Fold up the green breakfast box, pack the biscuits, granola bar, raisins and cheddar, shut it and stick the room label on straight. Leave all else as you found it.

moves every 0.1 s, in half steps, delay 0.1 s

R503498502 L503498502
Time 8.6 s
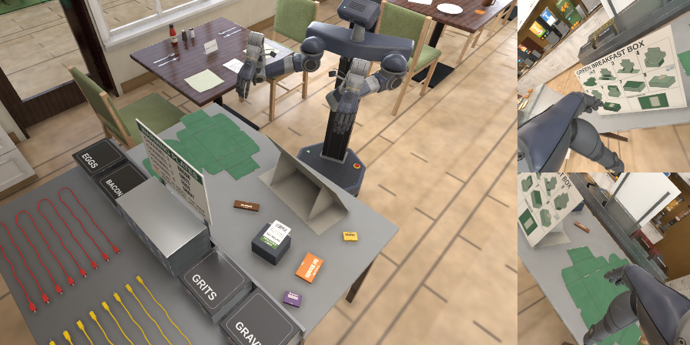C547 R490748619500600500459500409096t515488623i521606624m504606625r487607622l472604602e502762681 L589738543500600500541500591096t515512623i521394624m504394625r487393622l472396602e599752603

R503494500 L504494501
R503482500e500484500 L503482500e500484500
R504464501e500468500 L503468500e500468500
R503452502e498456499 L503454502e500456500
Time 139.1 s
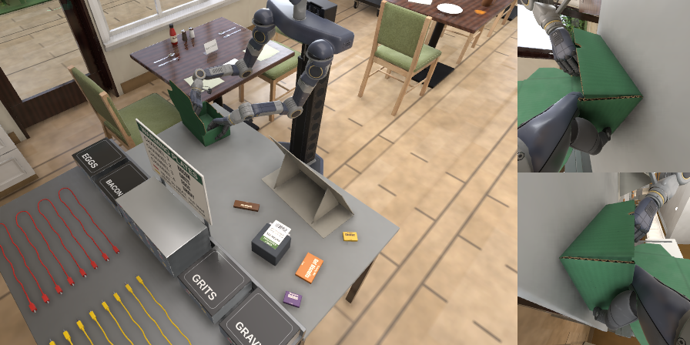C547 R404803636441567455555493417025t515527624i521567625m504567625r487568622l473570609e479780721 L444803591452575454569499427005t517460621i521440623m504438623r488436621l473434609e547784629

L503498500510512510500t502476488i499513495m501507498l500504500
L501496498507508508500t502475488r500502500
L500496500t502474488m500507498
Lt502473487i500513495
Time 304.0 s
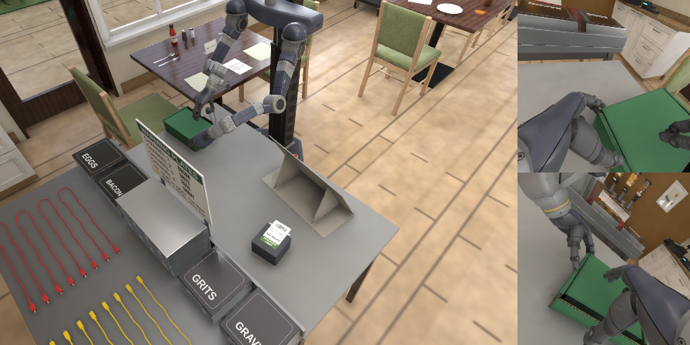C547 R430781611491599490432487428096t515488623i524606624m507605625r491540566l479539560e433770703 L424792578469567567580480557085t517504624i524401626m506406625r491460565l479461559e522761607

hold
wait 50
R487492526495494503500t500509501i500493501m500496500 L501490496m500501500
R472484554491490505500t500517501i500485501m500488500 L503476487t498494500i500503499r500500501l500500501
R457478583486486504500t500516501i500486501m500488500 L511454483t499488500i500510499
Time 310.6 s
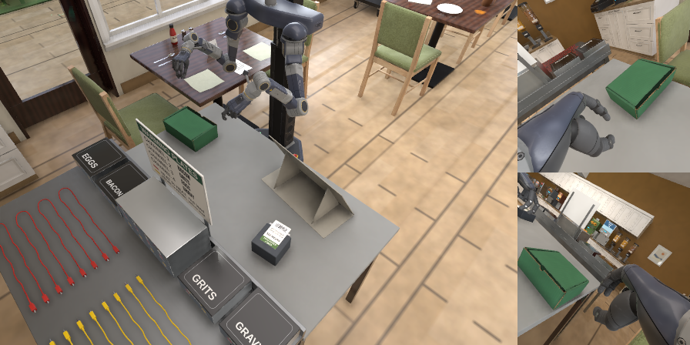C547 R393762676488584446475445420025t515528624i523567625m506569625r490540565l479539559e454786748 L473761589487597520590503543037t515473624i524434626m506407625r491460566l479461560e553769610

R451476594484482508500i500502500m500501500 L591480539457520489500t500500501m500511500
R459480577488484506500 L578482534463516491500m500512500r500500501l500500501e548504520
R468484559492488504500 L560486525472512493500m500512500e552494515
R481492533495494503500 L536494513484508495500m500512500e538490507
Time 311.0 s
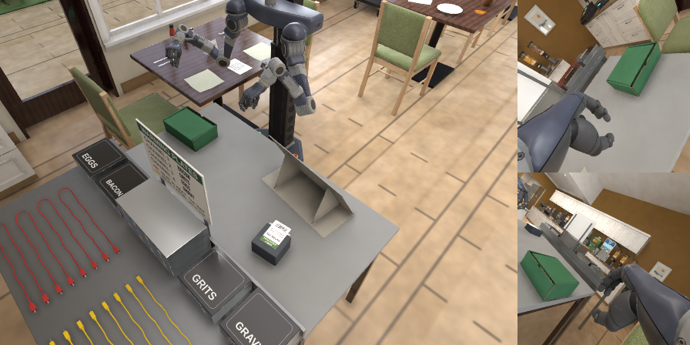C547 R382757697492576435490434425031t515524624i523570625m507570625r490540566l478539560e445781757 L494756596495599485595510528026t515471624i524435625m506424625r490460566l478460560e567770616

R494498511497498500500 Lt500494498i500503499m500502499
Lt501481494i499509497m500506497r500500498l501500498
Lt500501500i500499500m500503500r501500500l501500500
Lt500497500i500502500m500505500r500500499l500500499
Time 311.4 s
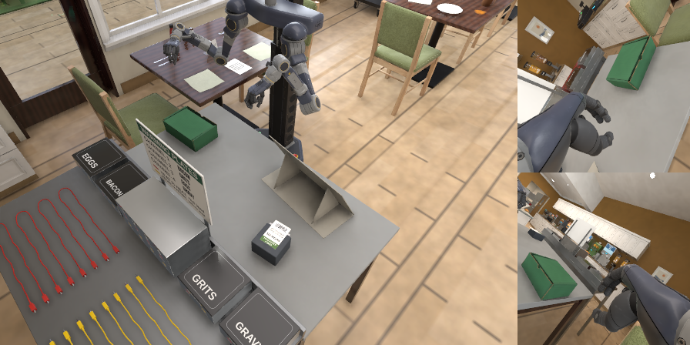C547 R380756700493574433492433426031t515524624i523570625m507570625r490540566l478539560e444780757 L497756597496598481596509526009t516460621i523441624m506432623r490460565l479460559e569770616

Lt499511503i501495502m500499502r500500501l500500501
R504498501 Lm500502501
R504500501 L504500501
Lm500502500
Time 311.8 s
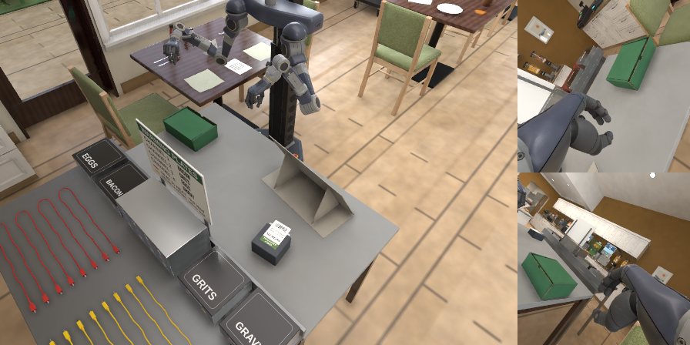C547 R380756700493574433492433426031t515524624i523570625m507570625r490540566l478539560e444780757 L497756597496598481596509526019t515469624i524437625m506433625r490460566l479461559e569770616

hold
hold
B501502502
B505506507
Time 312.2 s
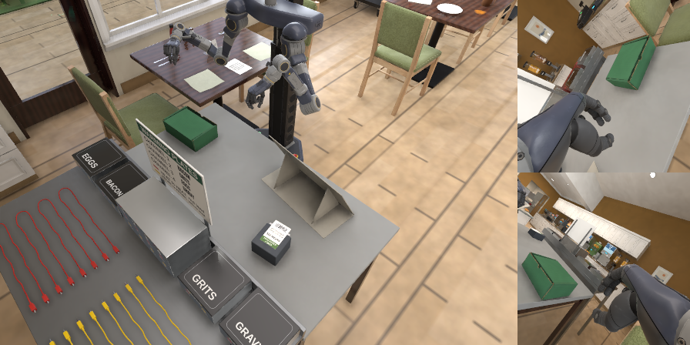C547 R380756700493574433492433426031t515524624i523570625m507570625r490540566l478539560e444780757 L497756597496598481596509526020t515471624i524436626m506435625r490460566l479461560e569770616

B510513514
B515520522
B519528530
B523534537
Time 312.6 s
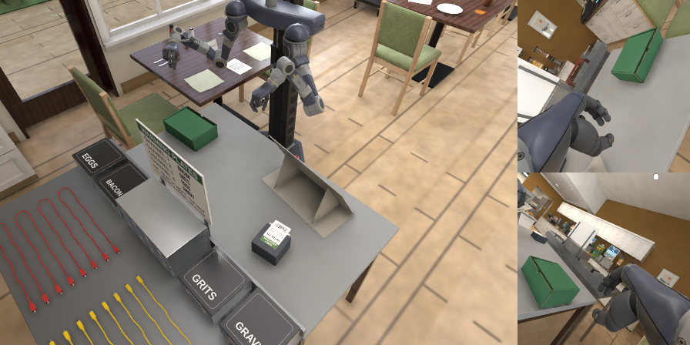C547 R382756685497574433496433426031t515524624i523570625m507570625r490540566l478539560e443780748 L504756588497598481595509530020t515471624i524436626m506435625r490460566l479461560e574770612

B527539543
B530544549
B533549553
B535553557
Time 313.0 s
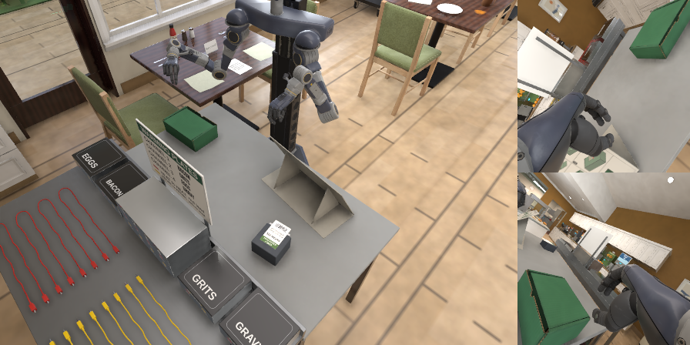C547 R392756645506574433506433426031t515524624i523570625m507570625r490540566l478539560e444780717 L526756565500598481590509543020t515471624i524436626m506435625r490460566l479461560e590770599

B537556560
B538558562
B538558563
B538558564
